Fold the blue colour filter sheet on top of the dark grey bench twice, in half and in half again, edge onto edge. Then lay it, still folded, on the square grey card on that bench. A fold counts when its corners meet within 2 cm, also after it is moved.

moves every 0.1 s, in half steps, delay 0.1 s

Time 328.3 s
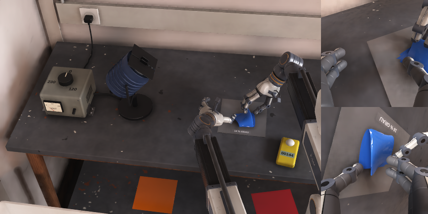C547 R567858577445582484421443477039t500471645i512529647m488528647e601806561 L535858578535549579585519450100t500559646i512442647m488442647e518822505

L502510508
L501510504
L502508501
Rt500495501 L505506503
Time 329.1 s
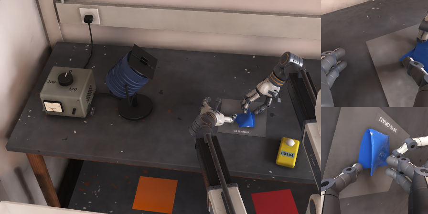C547 R567858577445582484421443477040t500471645i512529647m488528647e601806561 L537861581536549579585518450099t500559645i512442647m488442647e520825508

L510500508t500501500
L507500504
L504496501t500502500
L502492500
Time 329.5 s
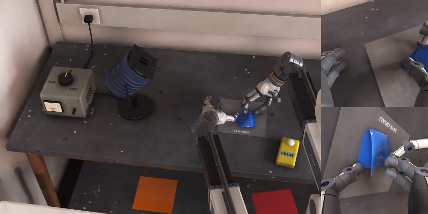C547 R567858577445582484421443477040t500471645i512529647m488528647e601806561 L539861582536549579585518450099t500559645i512442647m488442647e521825510

L499486496
L496480491
L492480485t500499500
L491482482
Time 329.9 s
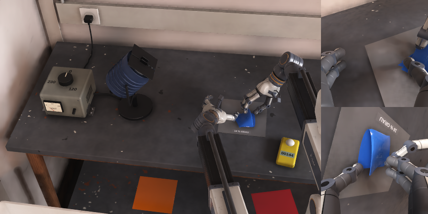C547 R567858577445582484421443477040t500471645i512529647m488528647e601806561 L538859582535549579585519450101t500560645i512442647m488442647e520822508

L490486478
L490490478
L490492476
L490494476
